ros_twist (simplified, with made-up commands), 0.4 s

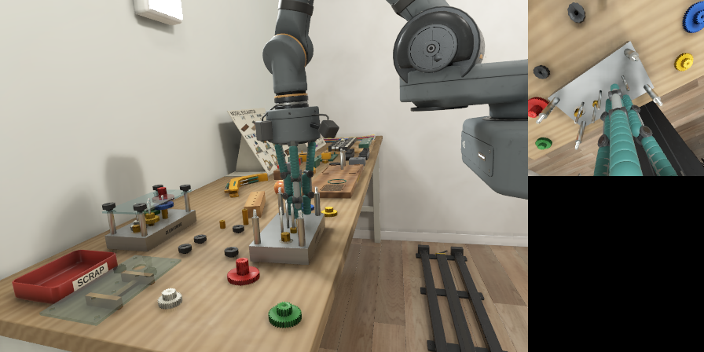R 448 -7 860, 0 0 -100, 21 -98 0, 20. Base. Camera 268 638 1062, 35 -92 -19, -94 -34 -8

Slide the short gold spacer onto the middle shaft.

twist: {linear: {x: 0.046, y: -0.008, z: 0.157}, angular: {x: 0.00, y: 0.00, z: 0.00}}
gripper: {position: 0.028}
cmd_vel: {linear: {x: 0.000, y: 0.000}, angular: {z: 0.000}}
